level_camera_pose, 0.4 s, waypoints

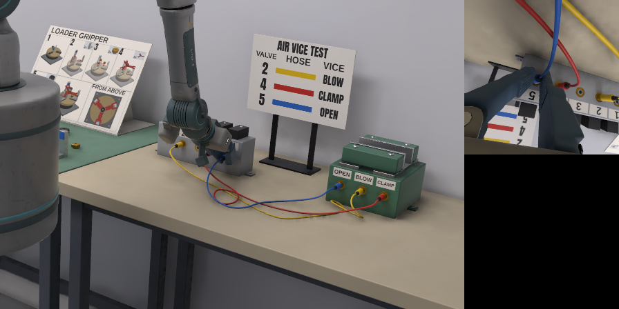R 26 557 1822, 38 61 69, -87 0 49, 13. Camera 607, 3 29 96, 100 -9 0
R506639705538561569413500549013

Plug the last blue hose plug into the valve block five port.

R506639707537560571412500547000
